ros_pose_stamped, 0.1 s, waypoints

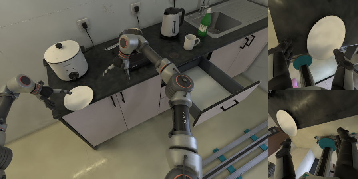R 691 -280 984, 5 45 -89, -28 -85 -44, 126, tips 0 -75 145, 23 74 147, 0 74 147, -23 74 147. L 757 84 919, 3 -38 -93, -1 -93 38, 119, tips 0 70 145, 23 -67 147, 0 -67 147, -23 -68 146. Base. Camera 93 -172 1605, 58 -20 -79, -44 -89 -9
right_pose: {position: {x: 0.6906, y: -0.2803, z: 0.9844}, orientation: {x: -0.962, y: 0.146, z: 0.007, w: 0.231}}
right_gripper: {position: 0.1261}
right_thumb: {thumb_x: 0.0000, thumb_y: -0.0754, thumb_z: 0.1451}
right_index: {index_x: 0.0230, index_y: 0.0737, index_z: 0.1467}
right_middle: {middle_x: 0.0000, middle_y: 0.0737, middle_z: 0.1467}
right_ring: {ring_x: -0.0230, ring_y: 0.0737, ring_z: 0.1467}
left_pose: {position: {x: 0.7570, y: 0.0839, z: 0.9192}, orientation: {x: 0.981, y: -0.003, z: 0.017, w: 0.192}}
left_gripper: {position: 0.1192}
left_thumb: {thumb_x: 0.0000, thumb_y: 0.0696, thumb_z: 0.1452}
left_index: {index_x: 0.0230, index_y: -0.0673, index_z: 0.1469}
left_middle: {middle_x: 0.0000, middle_y: -0.0673, middle_z: 0.1469}
left_ring: {ring_x: -0.0230, ring_y: -0.0679, ring_z: 0.1465}
base: {forward: 0.0000, left: 0.0000, turn_left: 0.000}

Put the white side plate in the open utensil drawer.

right_pose: {position: {x: 0.7094, y: -0.2300, z: 1.0019}, orientation: {x: -0.982, y: 0.019, z: -0.029, w: 0.183}}
right_thumb: {thumb_x: 0.0000, thumb_y: -0.0753, thumb_z: 0.1451}
right_index: {index_x: 0.0230, index_y: 0.0736, index_z: 0.1468}
right_middle: {middle_x: 0.0000, middle_y: 0.0736, middle_z: 0.1468}
right_ring: {ring_x: -0.0230, ring_y: 0.0736, ring_z: 0.1468}
left_pose: {position: {x: 0.7572, y: 0.0831, z: 0.9185}, orientation: {x: 0.982, y: -0.004, z: 0.025, w: 0.190}}
left_gripper: {position: 0.1194}
left_thumb: {thumb_x: 0.0000, thumb_y: 0.0691, thumb_z: 0.1455}
left_index: {index_x: 0.0230, index_y: -0.0672, index_z: 0.1470}
left_middle: {middle_x: 0.0000, middle_y: -0.0672, middle_z: 0.1470}
left_ring: {ring_x: -0.0230, ring_y: -0.0683, ring_z: 0.1462}
